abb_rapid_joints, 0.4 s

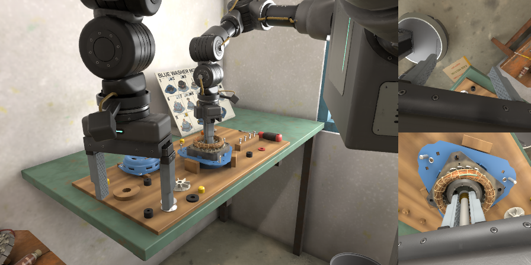R joints 99 38 -121 116 -64 -4 130, 453 -277 96, 0 0 -100, -57 82 0, 17. L joints 116 40 -120 129 -68 8 86, 421 270 204, 0 0 -100, 100 0 0, 96. Torso joints 767. Base. Camera 217 611 430, 27 -91 -32, -96 -28 -1
T_ROB_R: MoveAbsJ [99.1,38.4,-121.1,116.2,-64.0,-4.3,129.8], vmax, fine, tool0;
T_ROB_R: g_MoveTo 16.9;
T_ROB_L: MoveAbsJ [116.0,39.6,-120.2,129.3,-67.5,7.5,85.9], vmax, fine, tool0;
T_ROB_L: g_MoveTo 96.0;
Set_torso [767.0];
Set_base [0.0,0.0,0.0];

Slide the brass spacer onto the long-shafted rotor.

T_ROB_R: MoveAbsJ [98.8,38.4,-121.1,116.1,-63.9,-4.6,129.7], vmax, fine, tool0;
T_ROB_R: g_MoveTo 9.1;
